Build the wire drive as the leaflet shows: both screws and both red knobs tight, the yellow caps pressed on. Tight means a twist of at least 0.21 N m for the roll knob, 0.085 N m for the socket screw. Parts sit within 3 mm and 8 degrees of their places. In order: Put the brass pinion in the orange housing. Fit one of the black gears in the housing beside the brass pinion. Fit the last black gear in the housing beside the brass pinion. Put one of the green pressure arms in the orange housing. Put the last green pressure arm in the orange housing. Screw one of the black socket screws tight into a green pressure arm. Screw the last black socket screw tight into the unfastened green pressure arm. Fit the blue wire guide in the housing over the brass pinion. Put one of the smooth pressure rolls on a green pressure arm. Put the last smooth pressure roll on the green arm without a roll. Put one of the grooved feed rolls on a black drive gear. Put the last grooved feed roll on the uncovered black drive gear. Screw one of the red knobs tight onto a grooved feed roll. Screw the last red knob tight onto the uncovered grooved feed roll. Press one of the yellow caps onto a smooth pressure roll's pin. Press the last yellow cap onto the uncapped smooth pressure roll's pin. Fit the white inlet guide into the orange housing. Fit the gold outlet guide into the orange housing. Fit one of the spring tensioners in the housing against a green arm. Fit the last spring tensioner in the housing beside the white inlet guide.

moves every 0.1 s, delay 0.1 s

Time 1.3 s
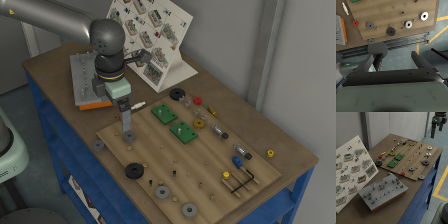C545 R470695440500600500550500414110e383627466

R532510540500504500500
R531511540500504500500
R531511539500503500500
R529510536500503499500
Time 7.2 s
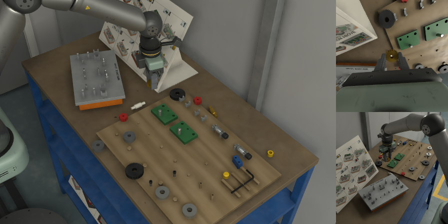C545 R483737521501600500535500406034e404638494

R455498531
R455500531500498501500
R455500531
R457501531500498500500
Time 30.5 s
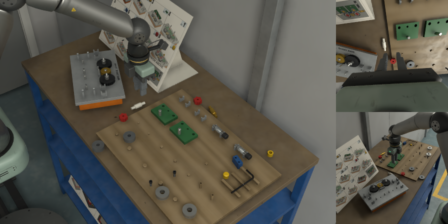C545 R481738507500600500554500416024e404636487

R538507466500528500500
R537506466499529500500
R536504467499528499500
R535503469500526499500
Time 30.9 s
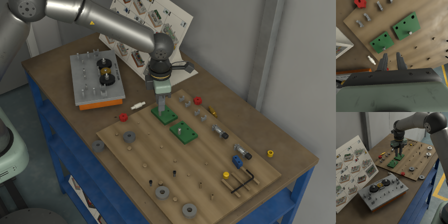C545 R499741490499600500507500400024e419646486

R528505473500522500500
R519509483500514500500
R510508492500507499500
R503504497500503499500
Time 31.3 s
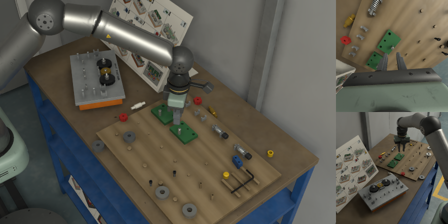C545 R510744480499600500479500402024e426653485

hold
hold
hold
R500510500
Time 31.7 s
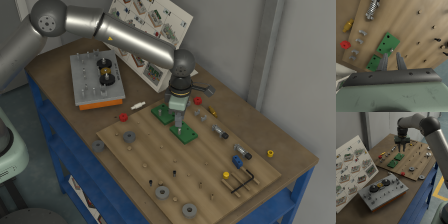C545 R511744480500600500477500403024e426653485

R500519500
R500522500
R500520500
R500519500
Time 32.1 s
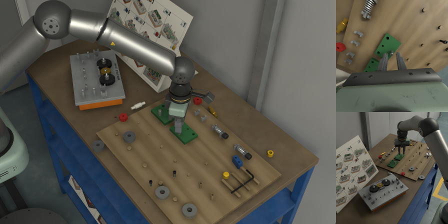C545 R511752480500600500478500403024e428655485

R500516500
R500509500
hold
hold
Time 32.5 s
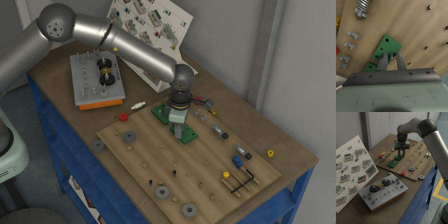C545 R511757480500600500478500403024e430658485

R500500500500499500476
hold
R500500499500500500500
R500500500
hold
R500500500
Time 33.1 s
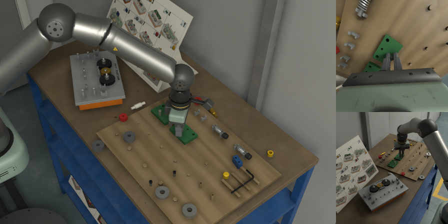C545 R511757480500600500478500402009e430657485

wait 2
R500489500
R499477501500499500500
R492468508500492500500
R483467516500484500500
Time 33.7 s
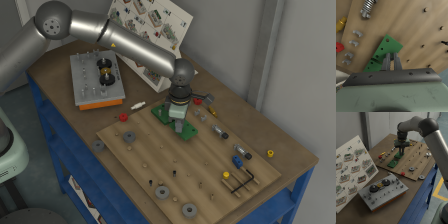C545 R510751480500600500480500402009e428656485

R477470524500477500500
R472475528500472501500
R468479532500468501500
R465481535500465500500
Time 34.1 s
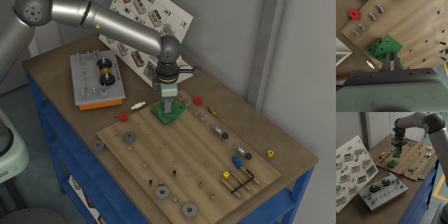C545 R499739491500600500518500402009e418646486

R463487537500463500500
R463494537500462501500
R463497537500462501500
R463499537500462500500
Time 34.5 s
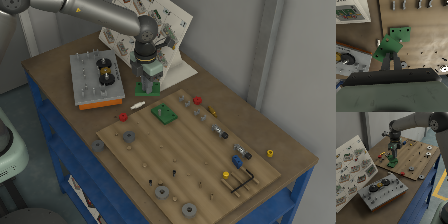C545 R481734509500600500573500432009e403636486

R462499538501462500500
R462499538501462501500
R463499538500462501500
R463500537500462500500
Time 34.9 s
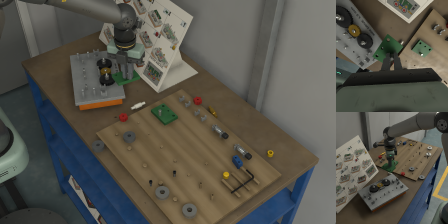C545 R466734523500600500597500477009e396633486

R462500537500462500500
R462500537500462500500
R463500538501463501500
R463501537500463501500
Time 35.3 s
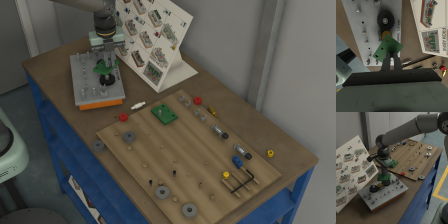C545 R449734540500600500594500535009e390630488

R464504536500464500500
R467508532501468500500
R478513522501478501500
R489515512500488501500
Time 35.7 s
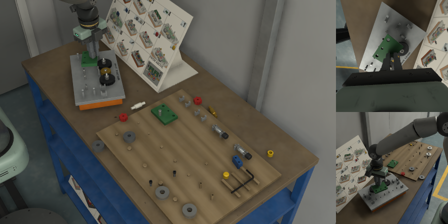C545 R434738555500600500563500578009e389631492

R496509504
R498502501500499500500
R500499500
R501500500
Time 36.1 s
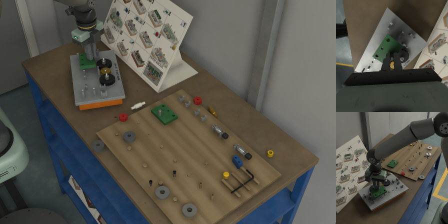C545 R432740556500600500559500580009e390632494

hold
hold
R499500500500499500500
R498502501500497500500
R498504501500496500500
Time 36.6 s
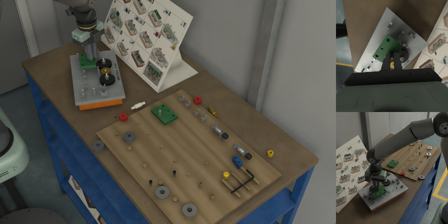C545 R432740556500600500558500581009e390632494

R499505500
R500504500
R500504500
R500505500
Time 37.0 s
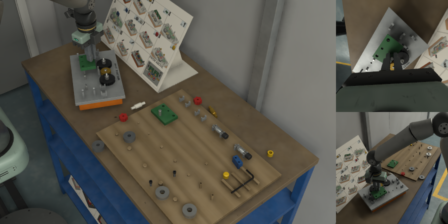C545 R432742556500600500556500583009e391632494

R500505500
R500505500
R500505500
R500504500
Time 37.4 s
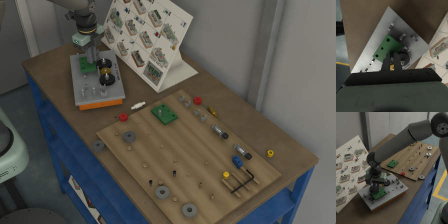C545 R432745556500600500556500583009e392633495

R500504500
R500505500
R500505500
R500504500
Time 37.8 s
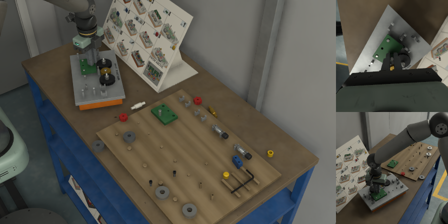C545 R432747556500600500556500583009e393634496

hold
hold
R500500500500500500500
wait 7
R500500500500500500510
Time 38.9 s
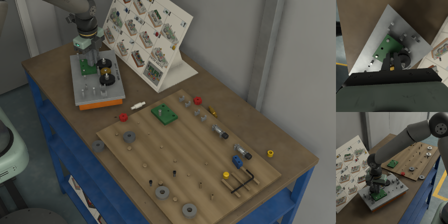C545 R432747556499600500556500583009e393634496

R500500500500500500507
hold
R500494500
R500484500
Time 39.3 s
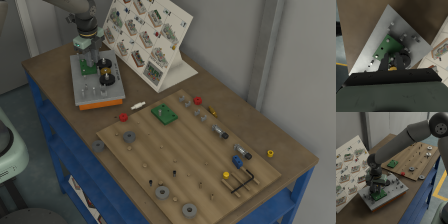C545 R432747556499600500556500583019e393633495

R506478495499508500500
R515479487499521500500
R523486480500530500500
R527493476500535500508
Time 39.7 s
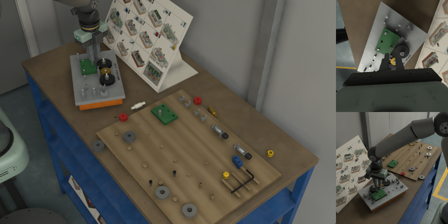C545 R438738551500600500576500565016e390631492

R528498475500538500500
R528500474500539500500
R528500474499538500500
R528500475499538500500
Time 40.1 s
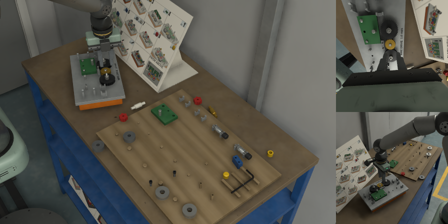C545 R451738540499600500599501512024e392632490

R528501475500538499500
R528501474500538499500
R528500475500538500500
R528499475500538500500
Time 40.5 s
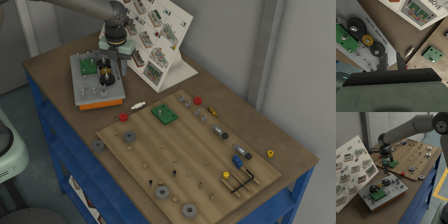C545 R463738529500600500589500455024e396633490

R528500474499538500500
R528500475499538500500
R528501475500538500500
R528502475500539500500
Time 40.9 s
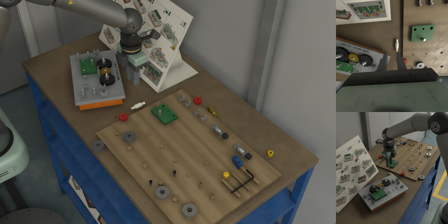C545 R476738518500600500549500413024e401636491

R528504475500538499500
R529506475500538499500
R527507475500537500500
R526508476500535500500
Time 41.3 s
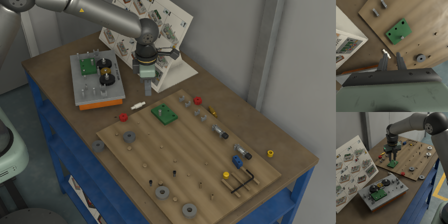C545 R488740507500600500493500400024e409641492

R521509481500528499500
R515511487500520499500
R508509493500511500500
hold
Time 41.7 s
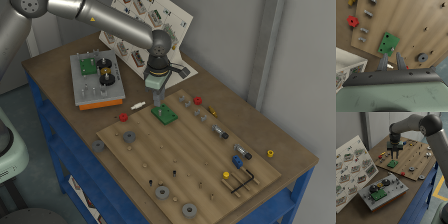C545 R495744501500600500462500408024e414645493

hold
hold
hold
R500510500
R500519499
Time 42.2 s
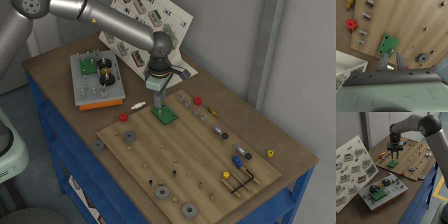C545 R495745501500600500461500408024e415645493

R500522499
R500520500
R500518501
R500516500
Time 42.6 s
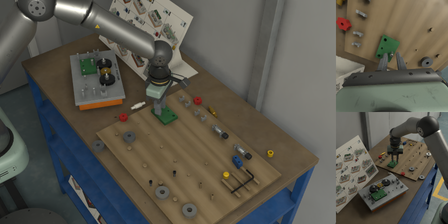C545 R495753501500600500461500408024e418648494

R500509500
R500503500
hold
R500500500500500500476
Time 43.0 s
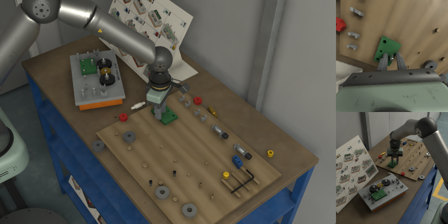C545 R495757501500600500461500408024e419649495

hold
hold
hold
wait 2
R500489500
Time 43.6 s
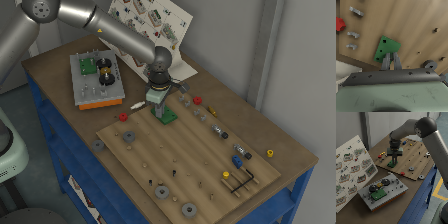C545 R495757501500600500461500408009e419649495

R499477501500499500500
R493468504500491500500
R487465508500481500500
R480467512500473500500
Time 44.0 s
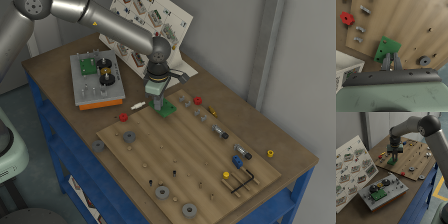C545 R492745503500600500475500403009e413644493

R475472515500467500500
R473479516500464500500
R473484516500463500500
R474490516500463501500
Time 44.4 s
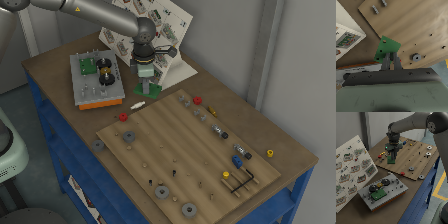C545 R482736508501600500521500402009e404637490

R474495516500464501500
R473498516500464500500
R473499516500463500500
R473499517500463500500
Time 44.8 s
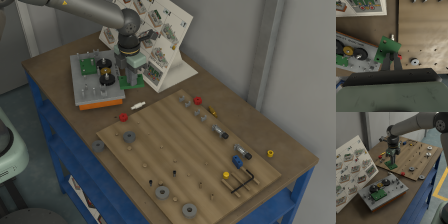C545 R470734515500600500570500429009e397633487

R474500516500464501500
R473500516500464501500
R474500516500463500500
R473499516500463500500
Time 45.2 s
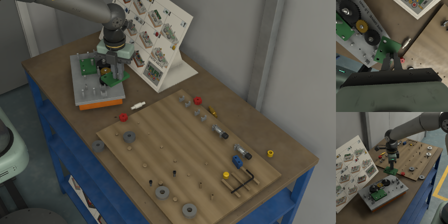C545 R457734523500600499599500484009e389629485

R473499516500463501500
R473500516500463501500
R474501516500464500500
R475504515501466500500
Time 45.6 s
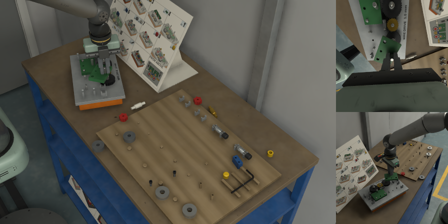C545 R447734529500600499594500533009e385628484

R477508514500469501500
R484513510500478501500
R492515506500488501500
R497509501
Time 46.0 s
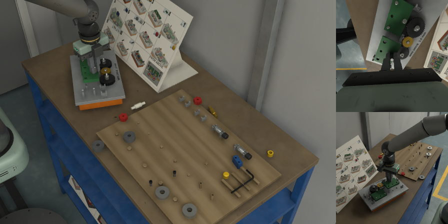C545 R438740534499600499573501568009e384628485

R499503500
R499500500
R500500500500500500500
hold
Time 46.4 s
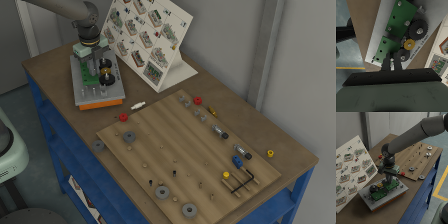C545 R438741535499600499573501569009e385628485

R499501500
R498503500
R499504500
R500504500
R500505500
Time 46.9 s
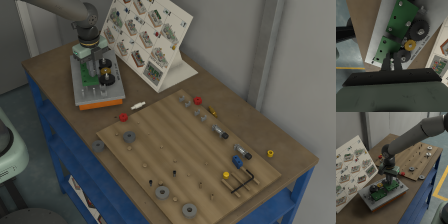C545 R437742534499600499573501569009e385628486

R500505500
R500504500
R500504500
R500504500
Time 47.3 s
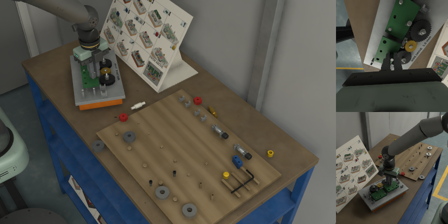C545 R437744535499600499573501569009e386629486

R500505500
R500505500
R500504500
R500504500
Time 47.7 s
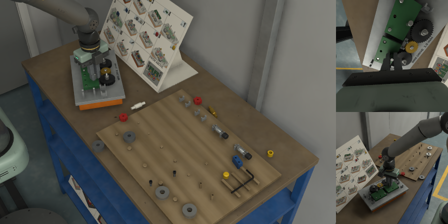C545 R437746535499600499573501569009e388629487

R500504500
hold
hold
R500501500500500499510
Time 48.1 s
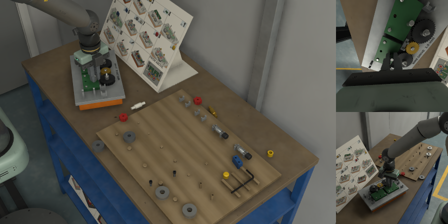C545 R437748535499600499573501569009e389630487

R500501500500500500507
hold
R501500500500500500500
R500498500
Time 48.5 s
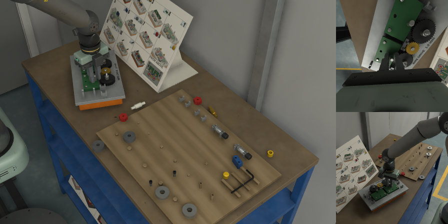C545 R437748535499600499573501569016e389630488

R500488500
R501479498
R509477488500503500500
R517481476500506500500
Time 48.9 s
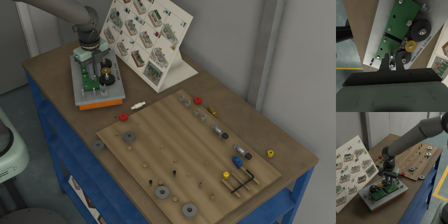C545 R438743534500600500573500569016e386629486

R524489466500508500500
R527495462500509500508
R530499459500510500500
R531500457500511500500
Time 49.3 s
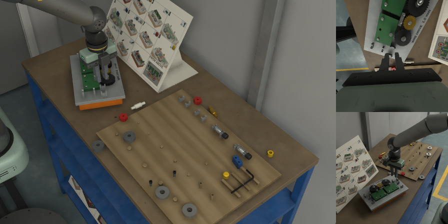C545 R449738519500600500581500558024e386628480

R532500455500511500500
R532500455500511500500
R531500456499510500500
R531500456499510500500
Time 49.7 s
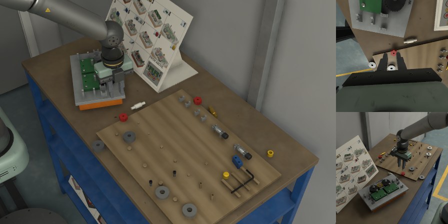C545 R461738502500600500589500546024e390629477

R532502455500511499500
R532503456500511499500
R531504456500511500500
R531505456500511500500
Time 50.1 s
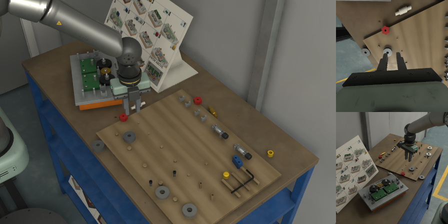C545 R477738480500600500596500529024e402634472

R532505456500511499500
R532504456499511499500
R532504455499510500500
R531503455500510500500
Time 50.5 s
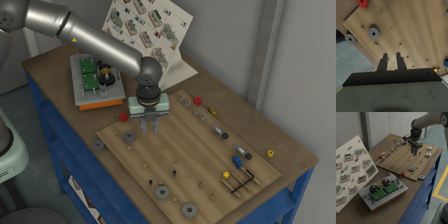C545 R490740463500600500599500514024e410638468

R530502458500510499500
R528503461500510499500
R521506471500507500500
R513509482500504500500
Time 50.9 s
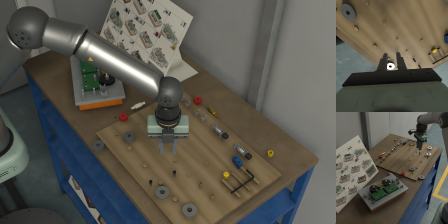C545 R503741444500600500600500499024e421647461

R506506493
hold
R500500500
hold
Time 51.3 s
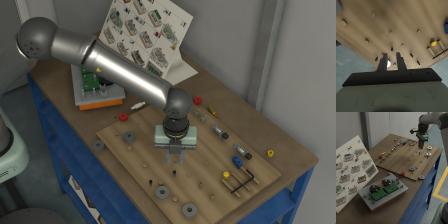C545 R507744440500600500600500496024e425651459

R500501500
R500509500
R500519500
R500522500500501500500
R500521501
